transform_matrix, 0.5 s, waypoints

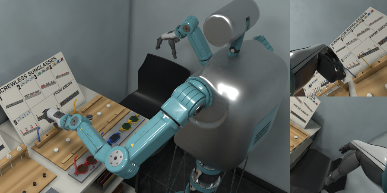R 485 -201 309, 0 0 -100, 100 0 0, 96, tips 15 -12 123, 21 106 124, 4 106 125. L 560 466 187, 49 9 -87, -85 -19 -50, 10, tips 18 -29 106, 18 -65 108, 6 -44 74. Base. Camera -411 990 1264, 49 -58 -65, -72 -69 7
right matrix: 0.000 1.000 0.000 0.485 1.000 0.000 -0.001 -0.201 -0.001 0.000 -1.000 0.309; gripper: 0.096; thumb: 0.015 -0.012 0.123; index: 0.021 0.106 0.124; middle: 0.004 0.106 0.125
left matrix: 0.205 -0.847 0.491 0.560 -0.979 -0.188 0.085 0.466 0.020 -0.498 -0.867 0.187; gripper: 0.010; thumb: 0.018 -0.029 0.106; index: 0.018 -0.065 0.108; middle: 0.006 -0.044 0.074
base: 0.000 0.000 0.000

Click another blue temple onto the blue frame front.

right matrix: 0.000 1.000 0.000 0.485 1.000 0.000 0.000 -0.201 0.000 0.000 -1.000 0.309
left matrix: 0.192 -0.852 0.487 0.605 -0.981 -0.174 0.082 0.500 0.015 -0.494 -0.869 0.153; index: 0.018 -0.064 0.108
